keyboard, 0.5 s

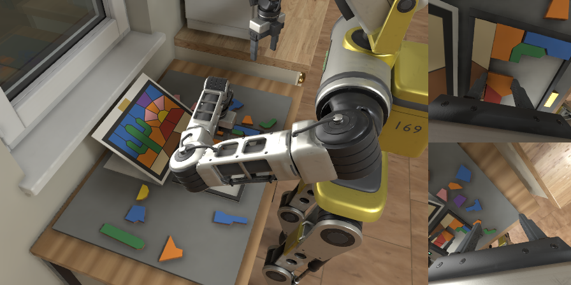R 165 638 966, 0 100 0, 76 0 65, 81. L 8 795 711, 0 100 0, 94 0 -34, 52. Base. Camera 839, 0 75 66, 100 0 0

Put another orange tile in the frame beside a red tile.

L> s1 x3
